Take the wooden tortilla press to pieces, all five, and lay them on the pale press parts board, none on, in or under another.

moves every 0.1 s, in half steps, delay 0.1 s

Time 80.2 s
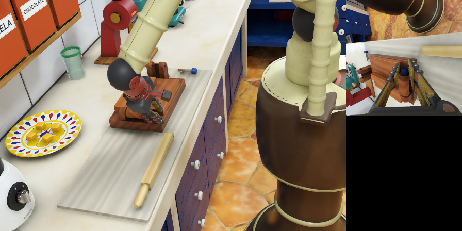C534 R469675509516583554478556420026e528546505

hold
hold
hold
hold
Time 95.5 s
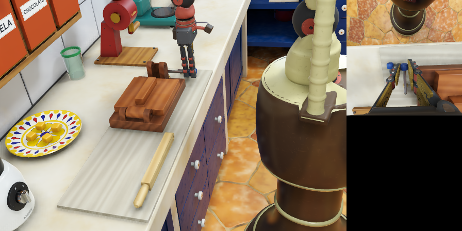C534 R497681581500600500474500404022e555530554

hold
hold
R502498501
R502502501
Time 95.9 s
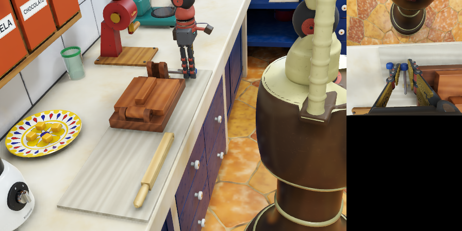C534 R497681581500600500474500404022e555530554

R502504501
R502506501
R502506501
R502506501
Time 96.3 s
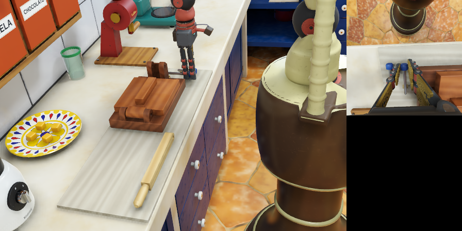C534 R496683581500600500474500404022e553531554

R502504501
hold
R504500501
R504500499
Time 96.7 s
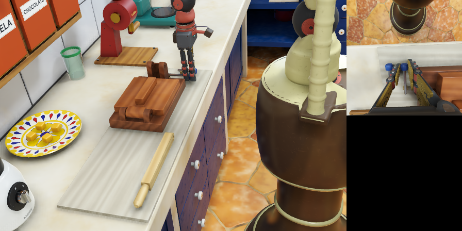C534 R496684581500600500474500404022e553531555

R504500499
hold
R502500501
hold
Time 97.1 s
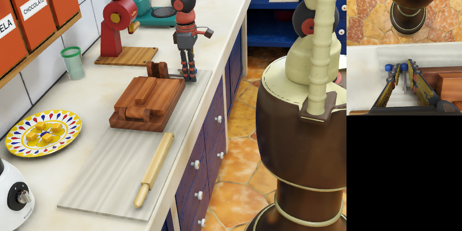C534 R497685581500600500474500404022e552531555

R502500501
hold
R502500501
hold
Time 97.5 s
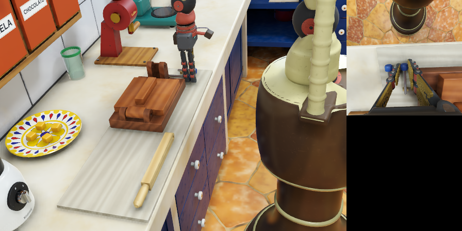C534 R496686581500600500474500404022e552532555

R502500499
hold
R502500499
R502496501
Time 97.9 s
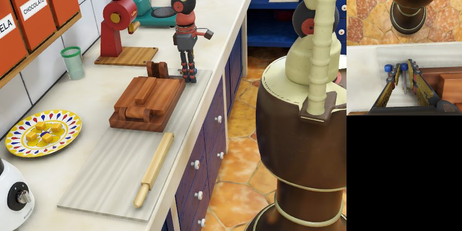C534 R496686581500600500474500404022e551532555

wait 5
R502498499500500500514
R502498499500500500510
hold
hold
hold
hold
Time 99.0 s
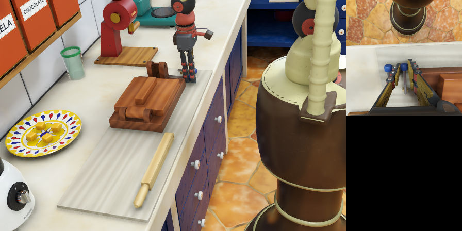C534 R496686581500600500474501404022e551532555

hold
hold
hold
hold
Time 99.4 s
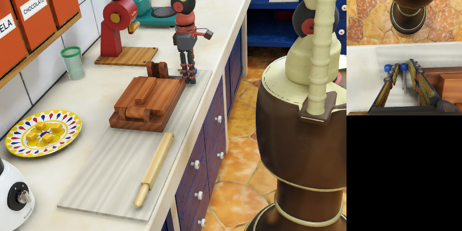C534 R496686581500600500474501404032e551532555

R502494501
R504490501
R504482501
R502470501
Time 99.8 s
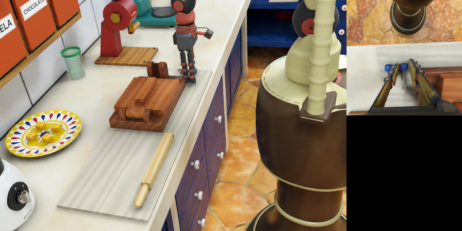C534 R497685581500600500474501404032e553531554

R500460500
R501452498
R501456498
R502476499
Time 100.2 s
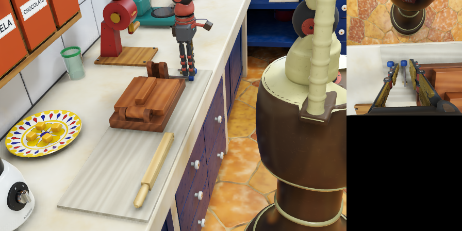C534 R496677581500600501474501404032e557528552

R502492501
hold
hold
R502488501500500500514
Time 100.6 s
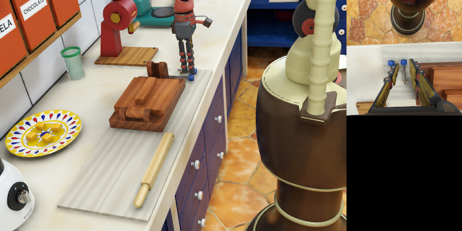C534 R496675581500600500474500404032e559527552

R502480501
R502474499500492500500
R501472498500484500500
R499468496500480500500
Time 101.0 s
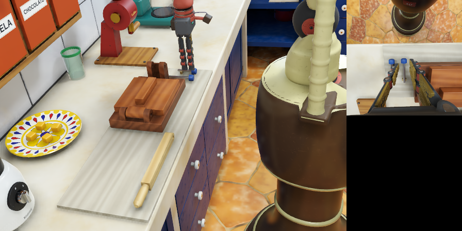C534 R496671581500600501478501403032e561526551

R500466492498478501500
R497464488498476501500
R494464485500474500500
R490466480500472500500
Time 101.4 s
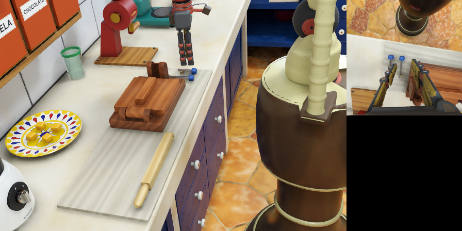C534 R494663578500600500498500400046e565523547

R486466475500470500500
R481466470500470500500
R480468466500468500500
R478474467498466501500
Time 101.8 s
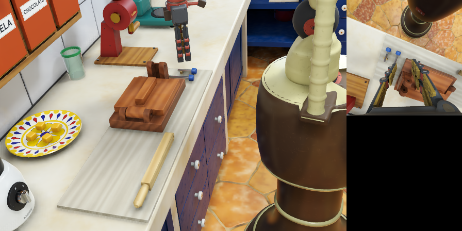C534 R491657572500600501518501402046e567522545

R477478465498466501500
R475482464498466501500
R473486460498466501500
R472490460500466500500
